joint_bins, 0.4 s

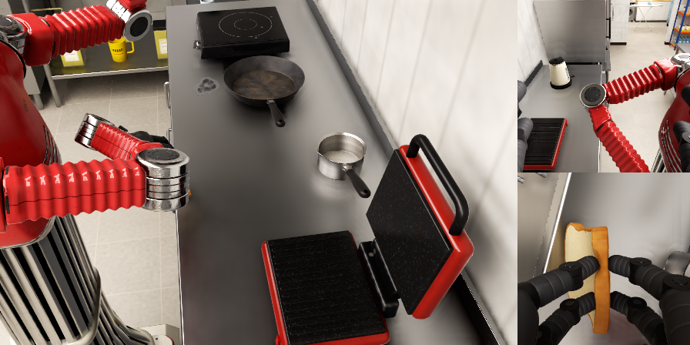R joints 78 -8 -112 112 -152 88 -73, 350 178 1009, 64 28 -72, 65 30 70, 6, tips 18 -11 145, 18 11 146, -18 10 146, -18 -11 145. L joints 69 42 -1 115 -53 87 -95, 325 168 1535, 0 -97 -24, -100 0 -3, 126, tips 18 74 147, 18 -74 147, -18 -74 147, -18 74 147. Torso joints 580. Camera 431 -860 1909, 11 72 -68, 99 -15 0

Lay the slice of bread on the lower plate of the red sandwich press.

129 128 129 129 129 128 128 6 128 128 128 128 128 128 128 128 128 128 128 128 128 128 128 128 128 128 128 255 128 128 128 128 128 128 128 128 128 128 128 128 128
